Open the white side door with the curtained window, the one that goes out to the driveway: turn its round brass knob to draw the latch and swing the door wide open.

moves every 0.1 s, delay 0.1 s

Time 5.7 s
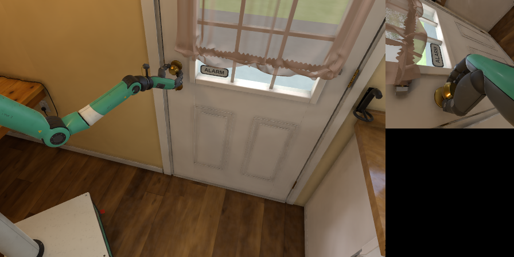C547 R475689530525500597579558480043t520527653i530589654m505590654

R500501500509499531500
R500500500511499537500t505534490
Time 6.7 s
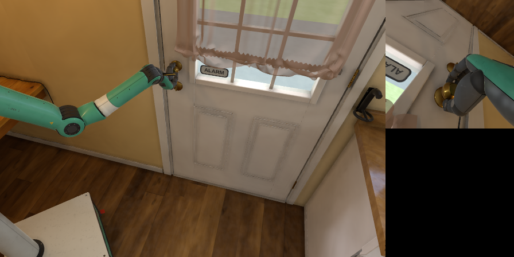C547 R475689529525500597499600500042t519527653i532588654m506590654

R494498483500497501500
R493499477501496500500
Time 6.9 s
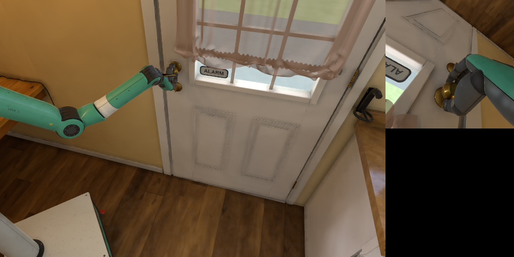C547 R475689525523501597498600500042t520527653i532589654m506590654

R493499471501495500500
R493499464500494499500
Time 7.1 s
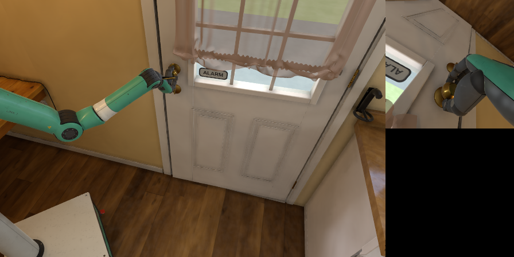C547 R474689519520500598499600500042t521527653i532589654m506590654

R493499459500494496500
R493499455499493492500
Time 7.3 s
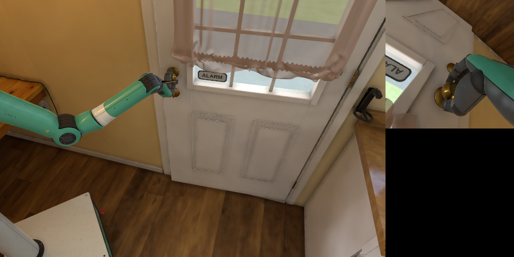C547 R473689510516500599502600499042t521527653i532589654m506590654

R494498453499493489500
R496499453499493488500
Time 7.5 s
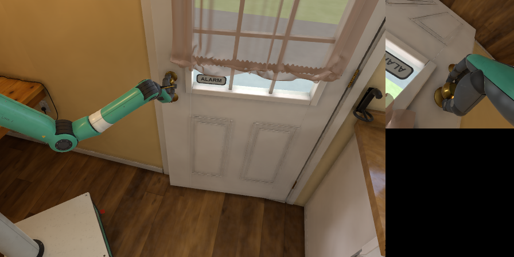C547 R472689500511501599511599498042t521527653i532589654m506590654

R497499453499493487500
R498499454500493487500
